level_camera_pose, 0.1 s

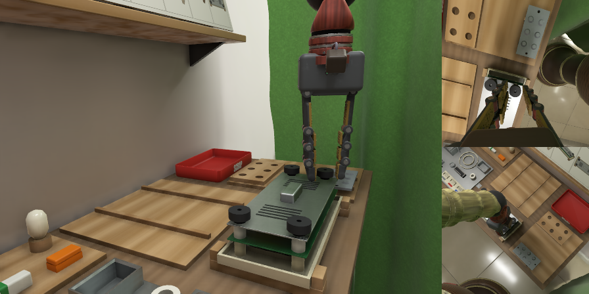R 168 151 499, 1 100 0, 98 -1 -18, 33. Camera 1056, -1 22 97, 100 3 0
R542538375501600500598499482033

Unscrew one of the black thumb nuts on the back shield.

R542538375501600499576499435033
